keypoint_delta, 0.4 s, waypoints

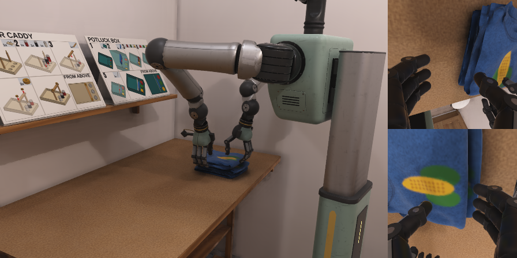R 207 470 1545, -20 97 11, 86 23 -46, 60, tips 0 -39 145, 23 38 147, 0 38 146, -23 38 146. L 70 459 1460, 18 93 33, 43 -37 82, 64, tips 0 42 145, 23 -40 147, 0 -40 147, -23 -40 147. Base. Camera 1363, 1 22 97, 100 -4 0

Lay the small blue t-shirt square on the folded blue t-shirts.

R513506501491492503481500509t500502500i500499500m500499500r500499500 L500500500502498504498502496t500499500i500501499m500500500r500500500 B500500500
